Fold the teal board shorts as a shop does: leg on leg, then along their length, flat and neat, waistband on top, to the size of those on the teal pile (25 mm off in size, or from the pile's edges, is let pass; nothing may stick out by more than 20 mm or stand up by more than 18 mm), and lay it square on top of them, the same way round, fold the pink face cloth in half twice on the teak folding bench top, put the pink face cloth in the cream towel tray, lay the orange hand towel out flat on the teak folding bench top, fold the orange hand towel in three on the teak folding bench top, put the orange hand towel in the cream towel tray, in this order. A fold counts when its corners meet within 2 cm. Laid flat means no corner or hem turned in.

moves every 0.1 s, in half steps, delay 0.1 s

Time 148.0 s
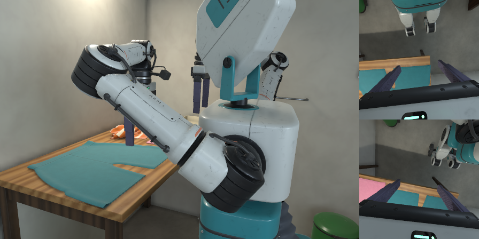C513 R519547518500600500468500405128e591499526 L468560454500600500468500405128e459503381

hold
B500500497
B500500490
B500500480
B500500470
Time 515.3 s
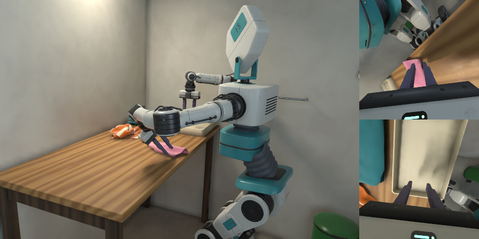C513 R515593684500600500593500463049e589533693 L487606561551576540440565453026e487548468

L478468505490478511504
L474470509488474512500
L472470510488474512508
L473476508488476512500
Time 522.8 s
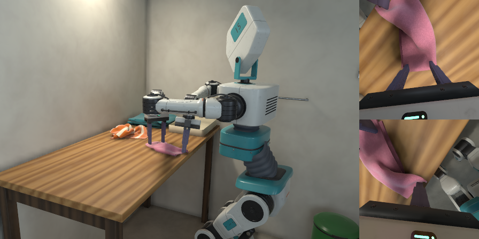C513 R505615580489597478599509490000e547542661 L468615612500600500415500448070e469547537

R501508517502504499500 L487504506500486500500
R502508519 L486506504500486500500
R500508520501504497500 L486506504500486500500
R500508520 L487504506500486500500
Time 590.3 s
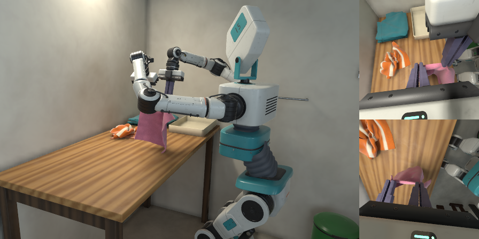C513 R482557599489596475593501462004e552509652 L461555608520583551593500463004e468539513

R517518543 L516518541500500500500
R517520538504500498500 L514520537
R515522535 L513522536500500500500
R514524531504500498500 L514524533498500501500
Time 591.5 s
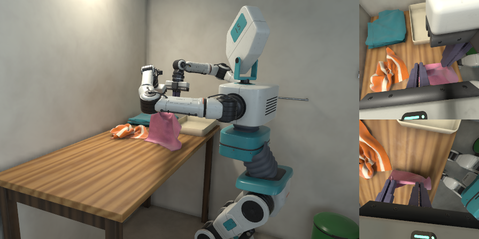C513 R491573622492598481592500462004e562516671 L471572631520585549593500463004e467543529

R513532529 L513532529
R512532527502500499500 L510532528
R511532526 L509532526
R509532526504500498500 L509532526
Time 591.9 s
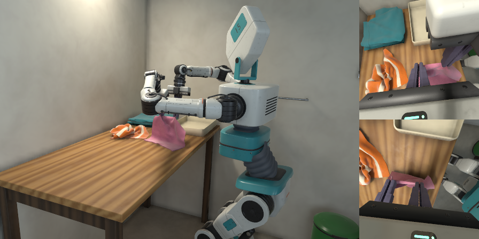C513 R494581628493598483592500462004e565519675 L473579638519585548593500462004e468545534

R511532526 L511532526498500501500
R511534526502500499500 L511532526
R509536526502500499500e513508514 L509534526
R509534525502500499500 L509536525
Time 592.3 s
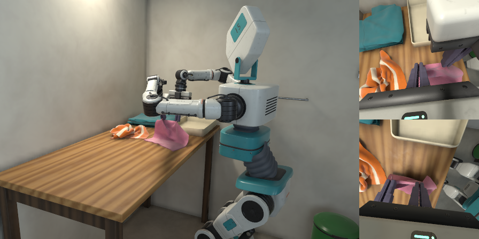C513 R496589635494599485593500462004e567522679 L476588644519586547593500462004e469548539

R510534524504500498500 L510536524
R510536524 L510536522
R510536524502500499500 L510536524498500501500
R510536524 L508536523
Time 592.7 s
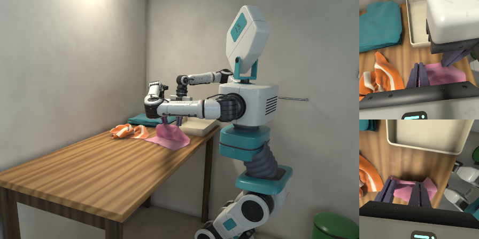C513 R499597640495599487592500462004e569525681 L478596649519586547593500462004e471552543

R510536522502500499500 L508536523
R510538522504500498500 L508536523
R508536523 L510536522
R507536521 L507536521
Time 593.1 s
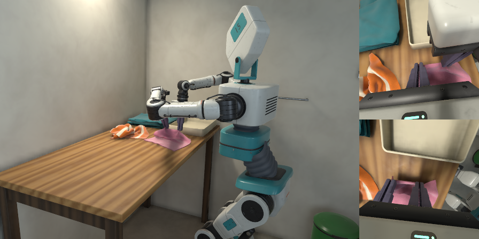C513 R501605645495599489593500462004e571528684 L480604655519586547593500462004e473555548

R508536518 L508536518
R506530515 L506530515
R506524513 L506524513
R504516509 L501518508
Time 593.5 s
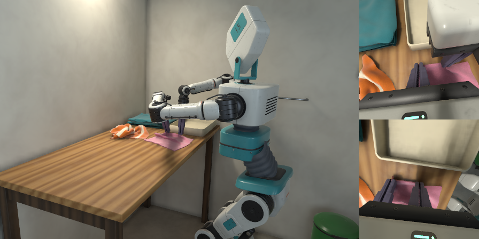C513 R502613649495599488593500462004e573532686 L482611658519586547593500462004e475558552

R502510505 L502510505
L502504504
hold
hold
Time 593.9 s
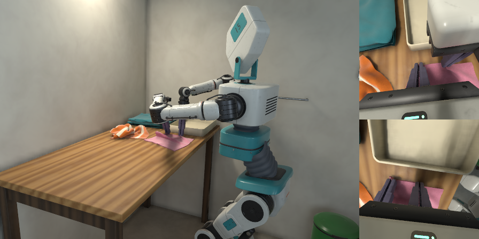C513 R503614650495599489593500462004e574533686 L482613660519586547593500462004e476560553

hold
R500504500 L499502498
R500506500 L499504498
R500508500 L500506500
R500506500 L500506500
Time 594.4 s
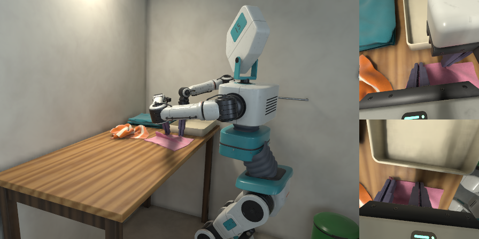C513 R502615650495599489593500462004e574534686 L482614659519586547593500462004e476560553

hold
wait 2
R500502500
R502502499500500500508 L498502501498500501510
R504502498 L497502503498500501508
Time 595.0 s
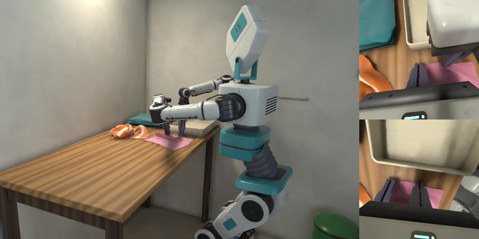C513 R503616650495599489593500462004e574534686 L482614659519586547593500462004e476560553

R505502498500500500513 L495502502500500500513
R505502498 L493502503
R504500498500500500505 L495502502500500500508
R504502500 L495500502
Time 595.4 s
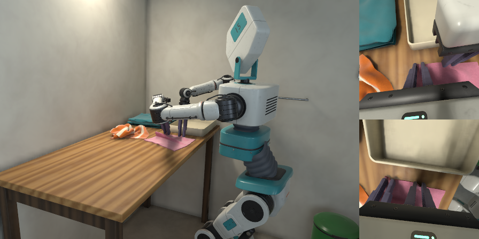C513 R504616650495599489593500462022e574534687 L481615660519586547593500462014e476560554

R505502498500500500505 L495500502500500500512
R505504498 L495502502
R505504498500500500505 L496502502500500500505
R505504498 L495502504
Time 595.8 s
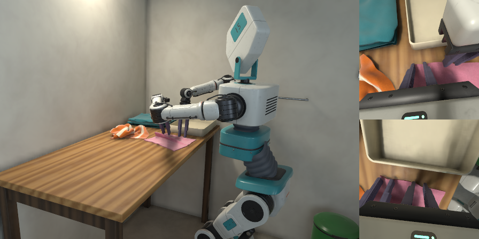C513 R505616649495599489593501462031e575534687 L480614660519586546593500462032e476560555

R505504498499500498503 L495502504500500500503
L495502502
R504504498
hold
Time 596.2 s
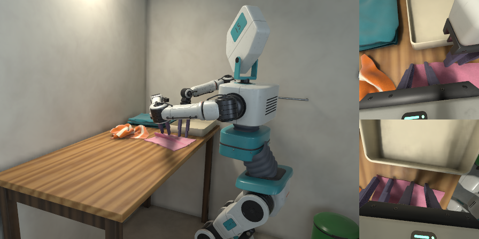C513 R505616649495599489593501462034e576534687 L479615661519586546593500462035e477560555

R504502498
L498504501
hold
hold
R500496500 L500496500
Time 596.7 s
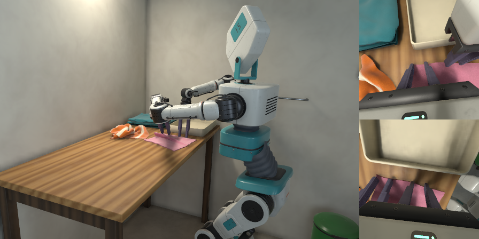C513 R506616649495599489592500462035e576534687 L479615661519586547593500462035e477560555

R500488500 L500488500
R500478500 L497476497
R500468500500500500503 L498468495
R500470500 L496468486498500501500
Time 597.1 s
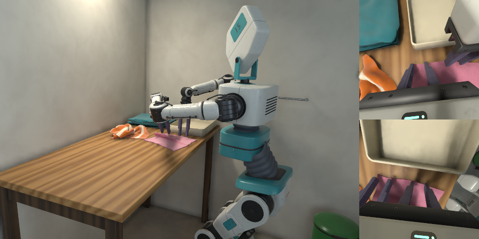C513 R506614649495599488593500462035e576533687 L479612661519587546593500462035e476558555

R498474501498500501500 L492470477496500502503
R497480503 L489472465
R499482507498498501500 L487476455496500502504
R499484507498498501500 L481480447496500502500
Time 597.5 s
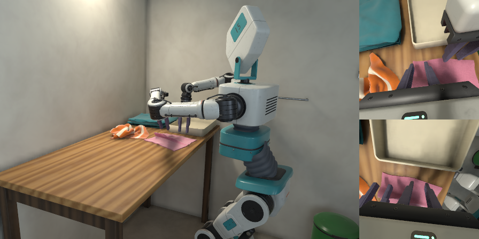C513 R506608649495599488592500462038e577530687 L477605656518587545593500463035e474555551

R499486507496500502503 L481482441496500502506
R497490508 L482484438496500502500
R498490510498500501500 L482488438494500501500
R498492510497500499500 L482494438494500501500
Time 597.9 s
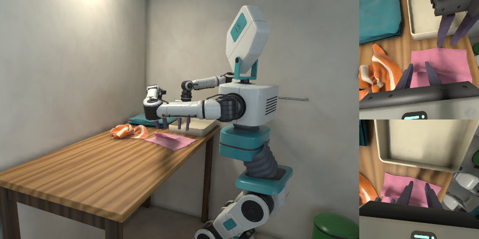C513 R505605651494599486593500463041e579530688 L473601643516589543593501463041e470553540

R499494507497500499500 L483498440494500501500
R499494507498500501500 L486500443494500501500
R497494508498500501500 L489502444493502503500
R499494507498500501500 L490502443491502504500
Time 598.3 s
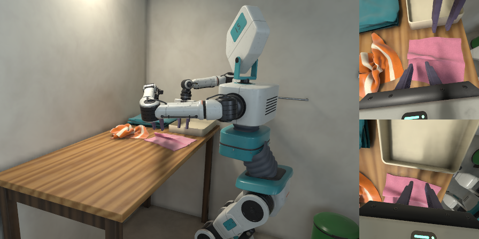C513 R505603653494598484593500463041e579530689 L469600629515591540593500463041e468552529

R499494507498500501500 L492502442490500502500
R499494507 L496502441490500502500
R497494508498500501500 L499500442491500504500
R497496508 L499500442491500504500
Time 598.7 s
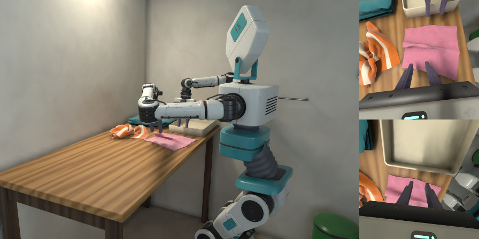C513 R505602654494598483593499463041e580530689 L468600618513593534593500463041e467551520

R499498507498500501500 L499502444490500502500
R500498504 L501502452492500501500
R500498504 L500500461494500501500
L501500473
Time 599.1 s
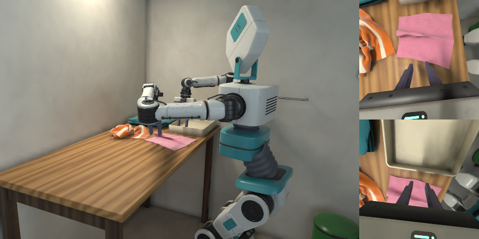C513 R504601656493598481593499463041e581530689 L467601604510596528593501463041e467550512

R499500503 L502500484498500501500
hold
L499500498498500501500
hold
